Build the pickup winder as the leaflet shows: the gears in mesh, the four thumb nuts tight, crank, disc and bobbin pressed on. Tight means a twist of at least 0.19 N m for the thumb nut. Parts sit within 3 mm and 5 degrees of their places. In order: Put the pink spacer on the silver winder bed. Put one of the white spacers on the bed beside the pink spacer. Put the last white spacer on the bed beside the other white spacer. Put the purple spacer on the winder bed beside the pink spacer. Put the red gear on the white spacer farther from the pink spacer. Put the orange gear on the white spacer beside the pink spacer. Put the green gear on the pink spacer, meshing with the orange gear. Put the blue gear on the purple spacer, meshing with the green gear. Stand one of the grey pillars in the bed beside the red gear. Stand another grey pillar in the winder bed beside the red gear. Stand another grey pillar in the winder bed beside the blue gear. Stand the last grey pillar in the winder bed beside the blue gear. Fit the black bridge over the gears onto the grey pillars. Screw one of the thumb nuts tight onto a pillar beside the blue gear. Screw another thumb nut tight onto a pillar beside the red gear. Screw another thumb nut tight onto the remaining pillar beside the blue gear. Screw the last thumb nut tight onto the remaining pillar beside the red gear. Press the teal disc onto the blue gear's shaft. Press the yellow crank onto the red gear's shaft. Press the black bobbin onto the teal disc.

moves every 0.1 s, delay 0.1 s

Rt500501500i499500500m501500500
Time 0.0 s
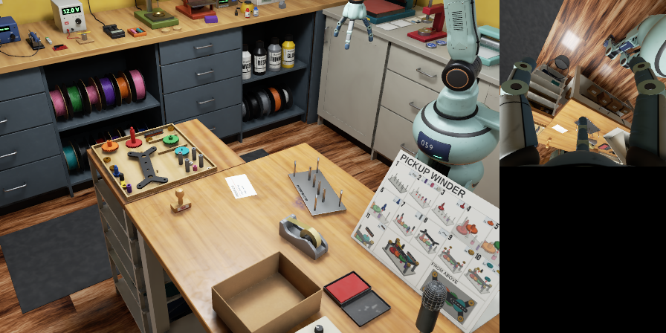C534 R608674737500600500563500422142t500418647i571541647m429541647e678596688

R499501494t500503501i496498502m504498502
R497504486t500508503i489494504m511494504
R493508473t500504500i497498500m503498500
R489511461500501500500
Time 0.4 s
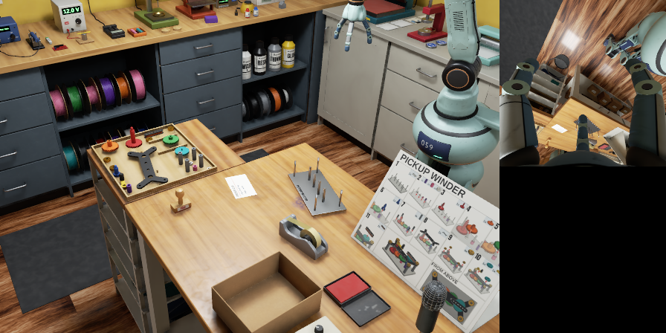C534 R607676733500600500563500422135t500423648i565537649m435537649e678596687

R487513454t500500498i502501497m498501497
R488514453t500503499i498499498m502499498
R489515453499501500500t500505500i499499500m501499500
R489516453t500511502i487493503m513493503
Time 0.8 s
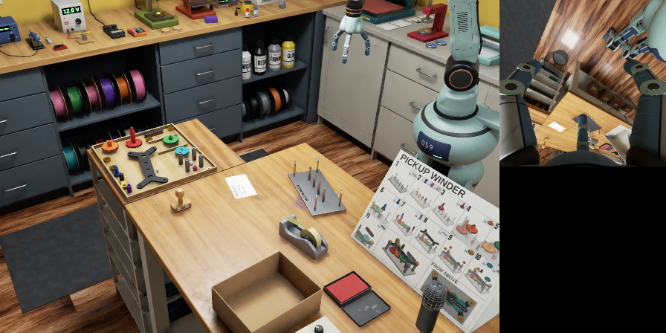C534 R601682711500600501562500421131t500427647i564537647m436537647e679596682

R488516453t500504500i495497500m505497500
R488515454499501501500t500504500i498499500m502499500
R489513455t500506501i491495501m509495501
R489512454t500501499i498499499m502499499
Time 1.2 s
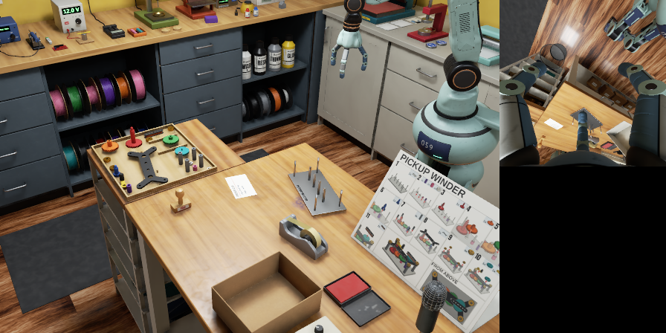C534 R597688693500600500561500421118t500433647i558534648m442534648e678596680

R488512453499501500500t500507499i494496499m506496499
R487514453t500508499i495497498m505497498
R488515454t500509500i493496499m507496499
R488515454500501500500t500507499i496498499m504498499
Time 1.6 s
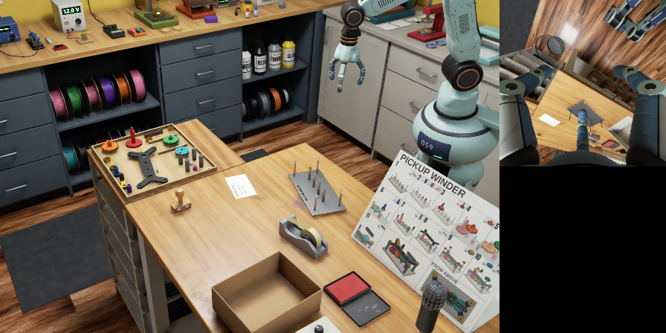C534 R592694673500600500560500420099t500442647i550529647m450529647e673598677

R488514455t500507500i496498500m504498500
R488513454499501501500t500506500i495497500m505497500
R488513454t500506500i491495500m509495500
R488514455t500507500i495497500m505497500
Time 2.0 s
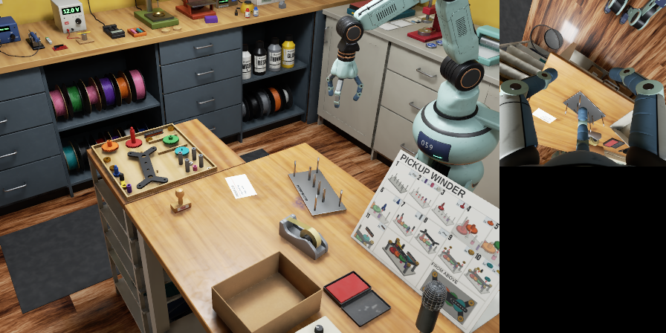C534 R586700650500600501559501419083t500451647i543525647m457525647e664603670

R488514455499501500500t500503500i496498500m504498500
R488513453t500511499i487492498m513493498
R488513452t500506500i495497500m505497500
R487515451499501500500t500504500i496498500m504498500
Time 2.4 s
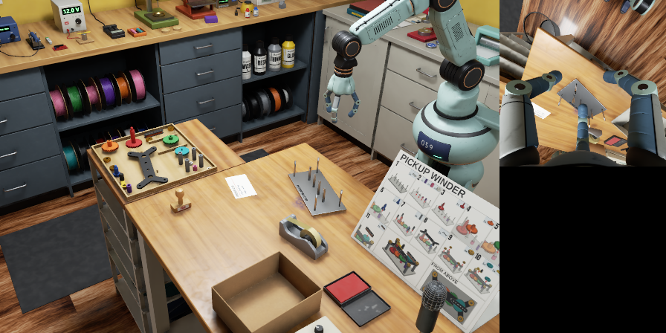C534 R582705633500600501558500419064t500459646i534520646m466520646e657608664

R487515452t500510498i489494498m511493498
R487514454499501501500t500506500i495497500m504497500
R487513454t500507500i495497500m505497500
R487513454t500507499i492495498m508495498
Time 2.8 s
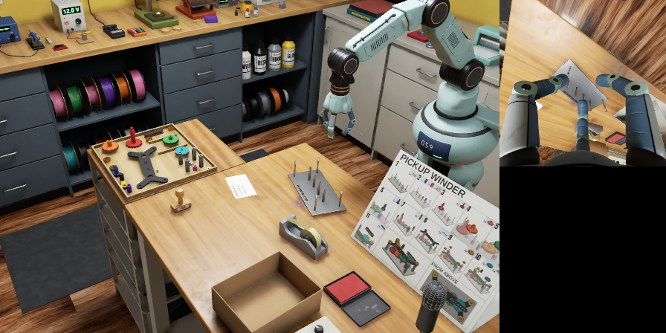C534 R577712612500600501557500418048t500467646i527516646m472516646e649619654

R487514453499501500500t500504501i497498501m504498501
R489514453t500504501i497498501m503498501
R491512460t500501500i499499500m501500500
R493509471t500510497i488493496m512493496
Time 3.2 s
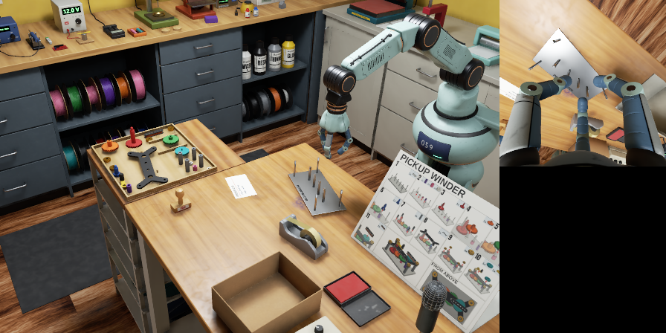C534 R572717592501600500556500417038t500473647i523513646m477513646e641634642

R496506483t500505500i497498500m503498500
Ri499499502m501499502
Rt500499501i501501501m499501501
Rt500510496i486492494m514492494
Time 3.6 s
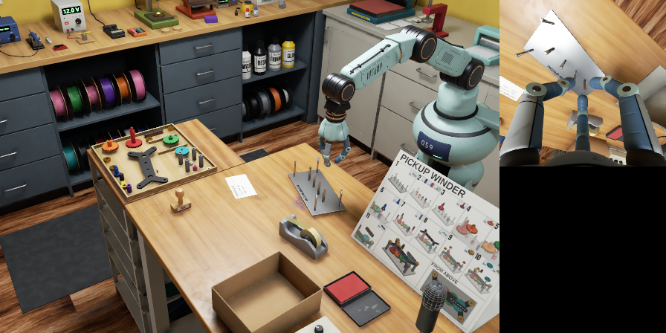C534 R571720586500600500556500417028t500478646i519511646m481511646e639642637

Rt500501500i499499500m501499500
R499500500t500506498i492496497m508496497 B501499500
Rt500495502i507504503m493504503 B503495500
B507490500
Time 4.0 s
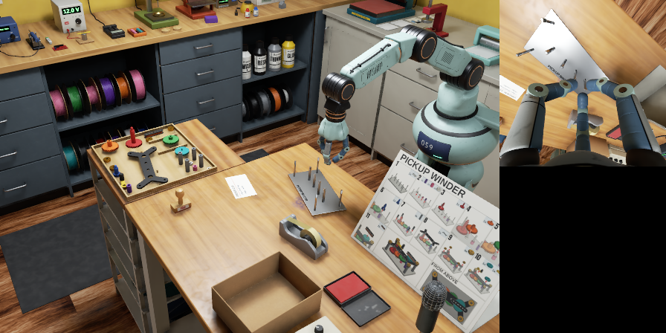C534 R570719586500600500556500417014t500483645i512507644m488507644e639642637

R499500501500501500500t500496502 B511484500
B514480500
B517475500
B519472500
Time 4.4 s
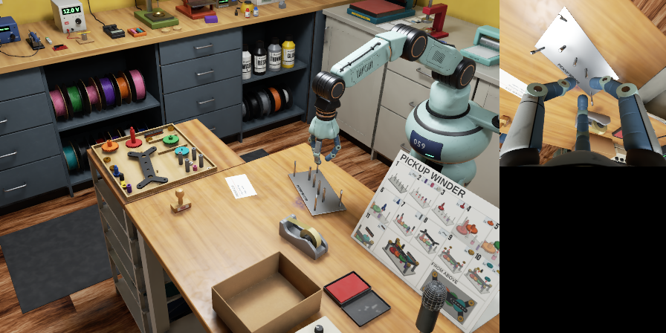C534 R560719589500600500556500417026t500479647i518510646m482511646e628641641

B521469500
B523467500
B524465500
B525463500
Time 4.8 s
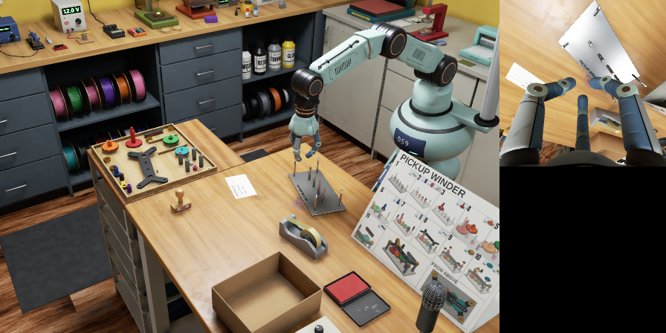C534 R544719594500600500556500417026t500479647i518510646m482511646e612642645

B526463500
B526463500
B524465500
B522467500
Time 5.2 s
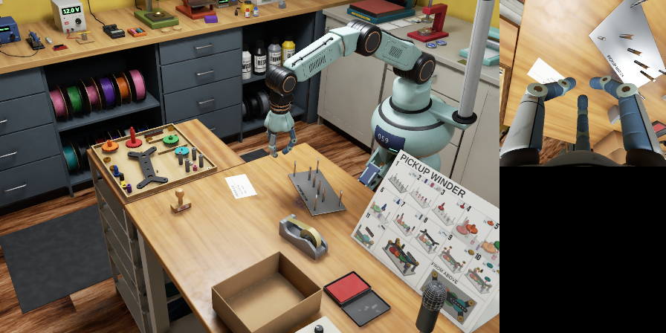C534 R527719598500600500556500417026t500479647i518510646m482511646e597642650

B521469500
B520471499
B517476499
B514480500
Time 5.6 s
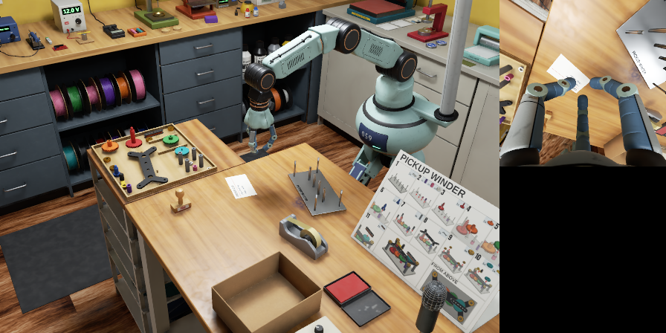C534 R511719603500600500555500417026t500479647i518510646m482511646e581642655

B511484501
B507489500
B504495500
hold
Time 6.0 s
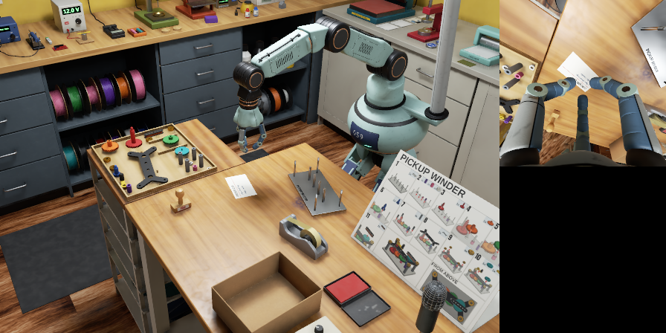C534 R504719605500600500556500417026t500479647i518510646m482511646e573642657

B500499500
B500498500
B502497500
B503497500
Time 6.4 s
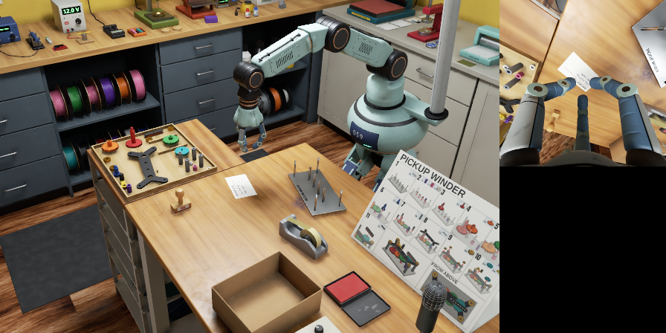C534 R504719606500600500556500417026t500479647i518510646m482511646e572642657

B503496500
B503496500
B503495500
B504494500
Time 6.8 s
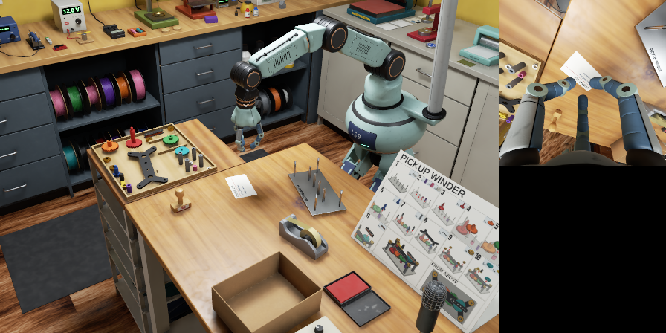C534 R502719606500600500556500417026t500479647i518510646m482511646e571642658

B505493500
B505493500
B505493500
B505493500
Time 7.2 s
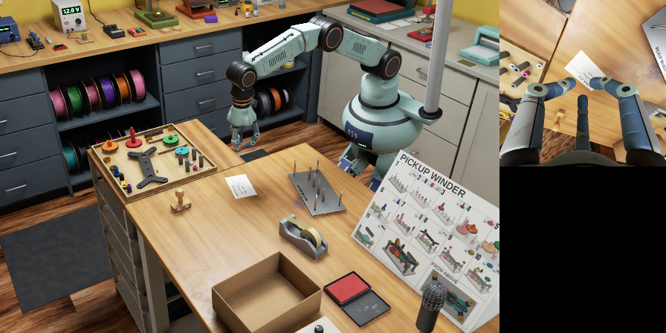C534 R498719607500600500556500417026t500479647i518510646m482511646e567642659

B505492500
B506491500
B506491500
B506491500
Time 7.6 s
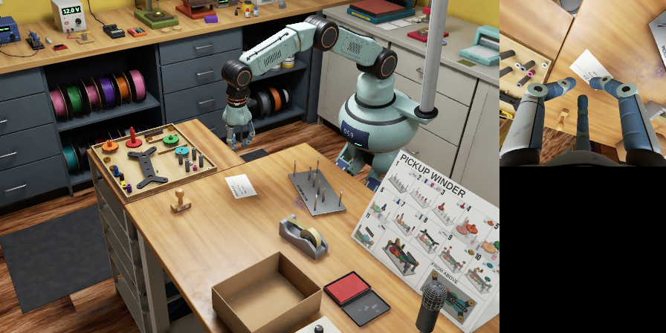C534 R494719608500600500556500417026t500479647i518510646m482511646e562642660

B506491500
B506491500
B506492500
B506492500
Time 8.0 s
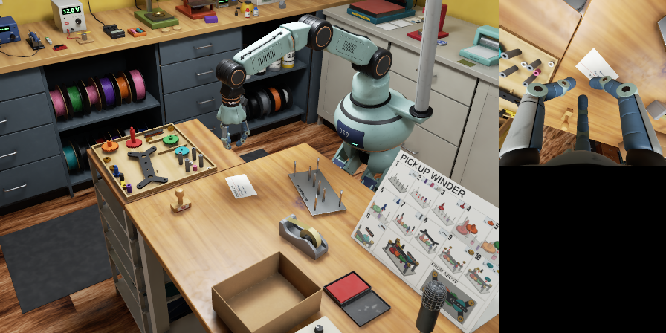C534 R490719610500600500556500417026t500479647i518510646m482511646e559642661

B506491500
B506491500
B506492500
B505493500
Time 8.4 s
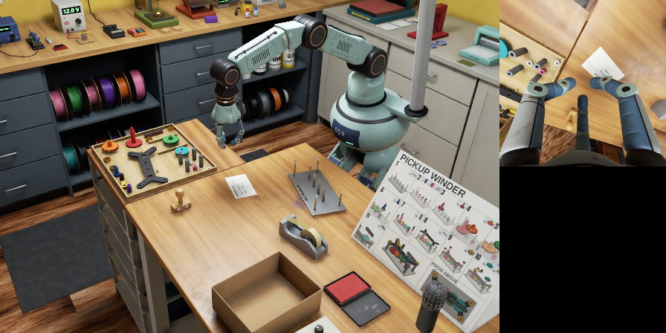C534 R485719611500600500556500417026t500479647i518510646m482511646e553642663

B505493500
B504493500
B504494500
B504495500
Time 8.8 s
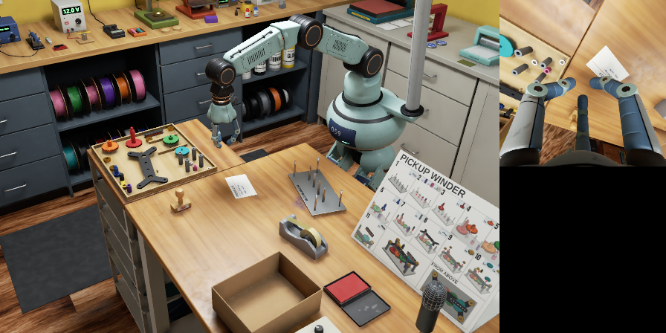C534 R482719612500600500556500417026t500479647i518510646m482511646e551642663

B504495500
B503495500
B502496500
R500500500 B502497500
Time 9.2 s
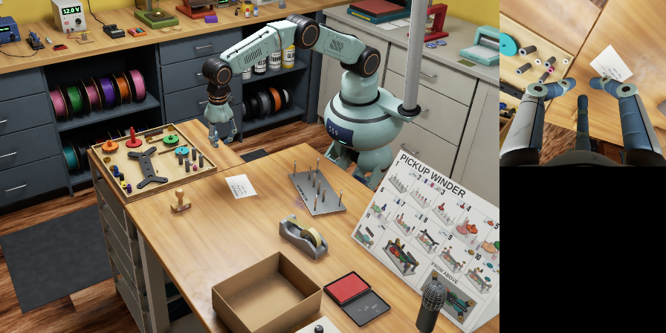C534 R479719613500600500556500417026t500479647i518510646m482511646e548642664

hold
hold
hold
hold
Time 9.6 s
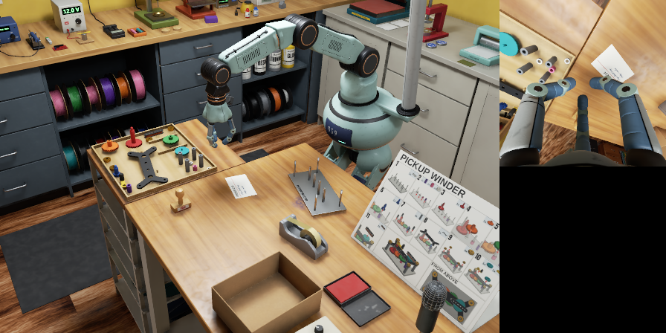C534 R479719613500600500556500417026t500479647i518510646m482511646e547642664

hold
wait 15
R499500501
B500500501
R499500502
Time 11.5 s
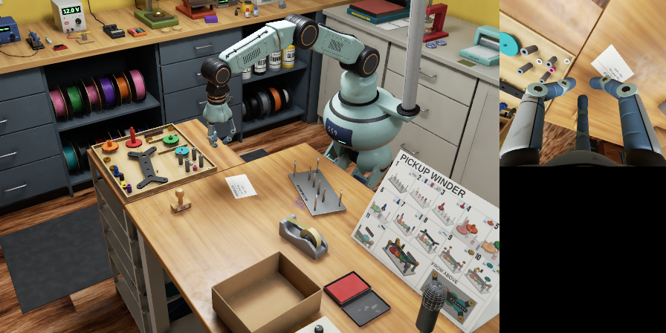C534 R479719613500600500556500417026t500479647i518510646m482511646e547642664

B500500502
R498500502500501500500 B500500503
R498500503 B500500503
R497500504500501500500 B500500503
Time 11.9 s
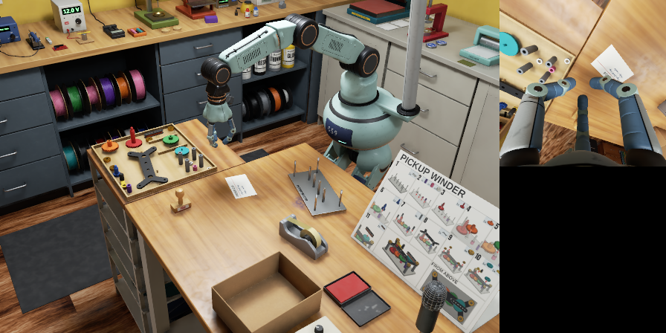C534 R479719613500600500556500417026t500479647i518510646m482511646e547642664

R497500504 B500500504
R497500504500501500500 B500500505
R497500504 B500500505
R496500505500501500500 B500500506
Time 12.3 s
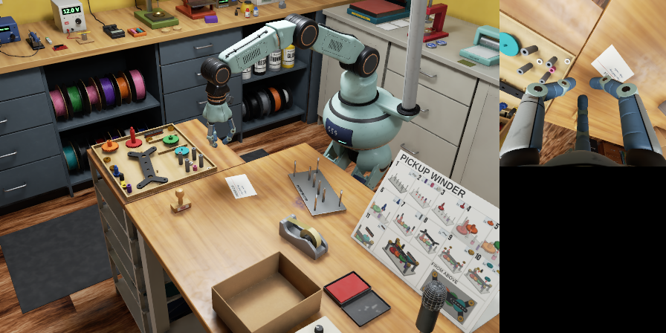C534 R479719613500600500556500417026t500479647i518510646m482511646e547642665

R496500506500502500500 B500500506
R496500506 B500500507
R496500506500501500500 B500500507
R495500507500501500500 B500500508
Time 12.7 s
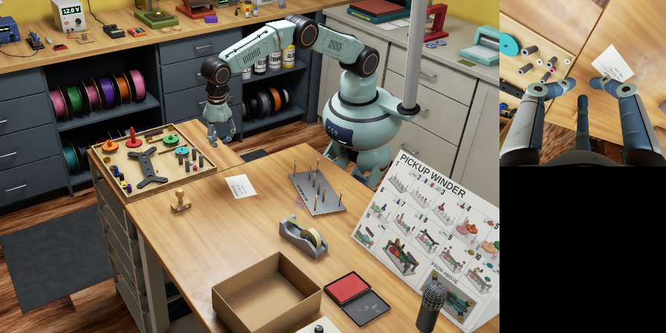C534 R479719613500600500555500417026t500479647i518510646m482511646e547642665

R494500507500502500500 B500500508
R494500508500502500500 B500500508
R494500508500502500500 B500500509
R494500508500502500500 B500500510
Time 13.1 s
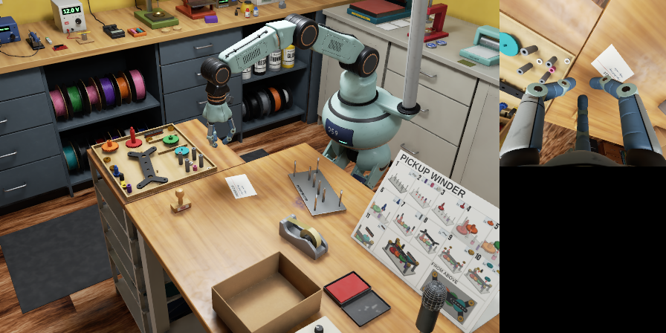C534 R479719613500600499555499417026t500479647i518510646m482511646e547642665

R494500509500502500500 B500500510
R493500510500502500500 B500500510
R493500510500502500500 B500500511
R493500510500502500500 B500500512
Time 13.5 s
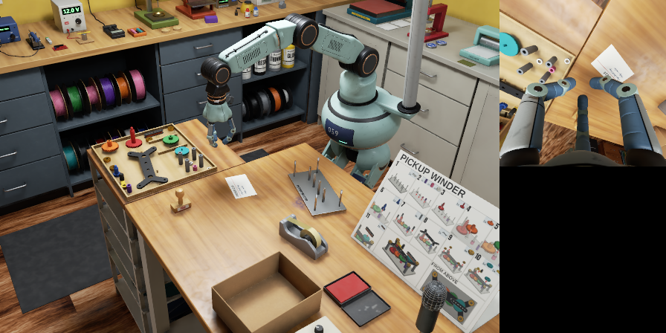C534 R479719613500600499555499417026t500479647i518510646m482511646e547642665

R493500510500502500500 B500500512
R492500511500503500500 B500500512
R491500512500503500500 B500500513
R491500512500503500500 B500500513
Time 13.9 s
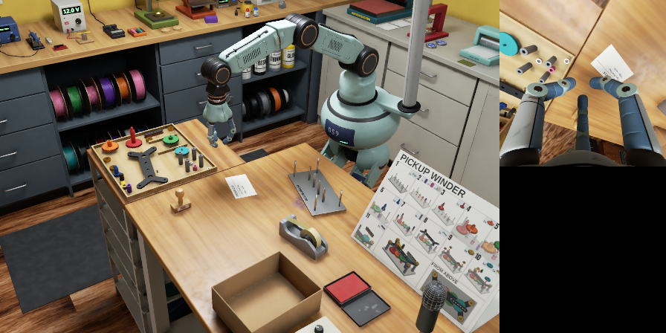C534 R479719613500600499555499417026t500479647i518510646m482511646e547641665

R491500512 B500500514
R491500513501502500500 B500500514
R491500513501503500500 B500500515
R490500513500503500500 B500500515
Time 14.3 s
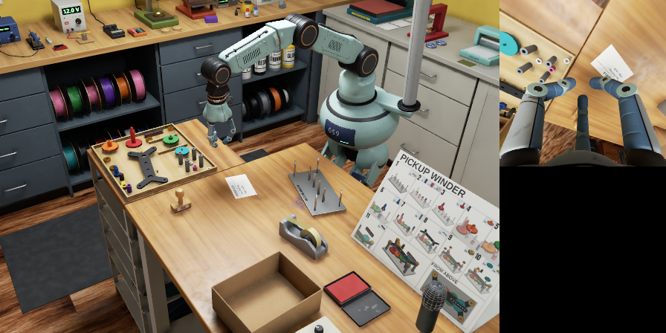C534 R479719613500600500556500417026t500479647i518510646m482511646e547642664

R490500514500503500500 B500500515
R490500514500503500500 B500500516
R489500514500504501500 B500500516
R489500515500504501500 B500500517
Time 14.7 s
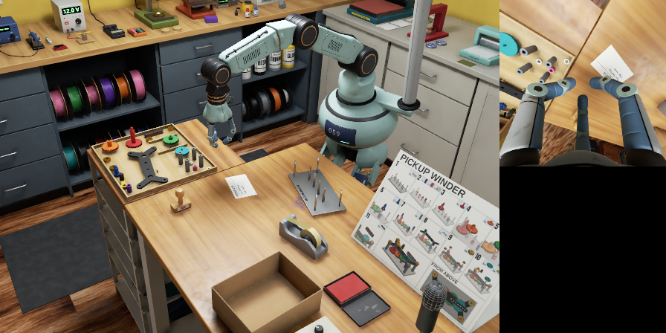C534 R479719613501600500556500417026t500479647i518510646m482511646e547642664

R489500516500503500500 B500500517
R489500516500503500500 B500500517
R488500516500504500500 B500500518
R488500516500504500500 B500500519
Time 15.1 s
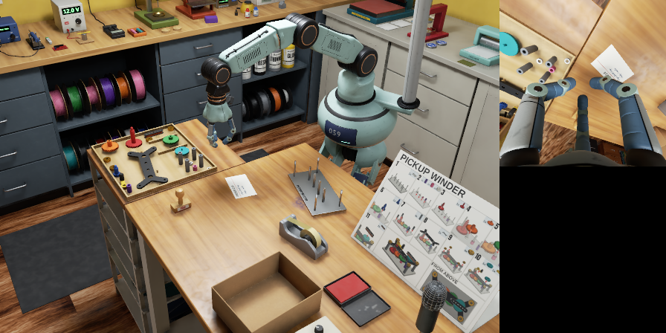C534 R479719613500600500556500417026t500479647i518510646m482511646e547641664

R488500516500503500500 B500500519
R489500516500503500500 B500500518
R488500518500504500500 B500500519
R487500518500504500500 B500500520
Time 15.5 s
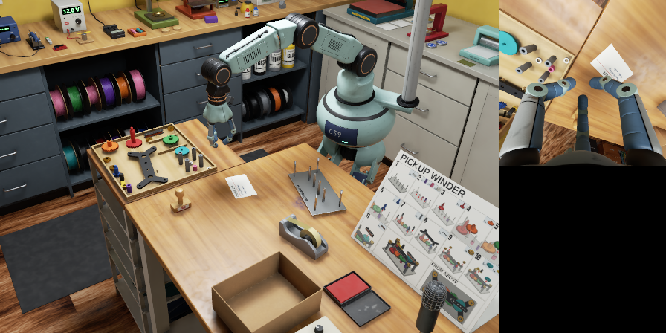C534 R479719612500600499556500417026t500479647i518510646m482511646e547641664

R487500518500504500500 B500500520
R487500518500504500500 B500500520
R487500518500504500500 B500500521
R487500518501504500500 B500500521
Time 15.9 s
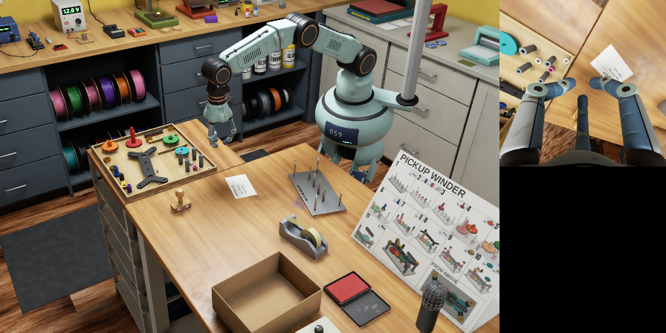C534 R479719612500600499556499417026t500479647i518510646m482511646e547641664

R486500519501504500500 B500500521
R486500519500504500500 B500500521
R486500520500505500500 B500500522
R486500520500505500500 B500500522
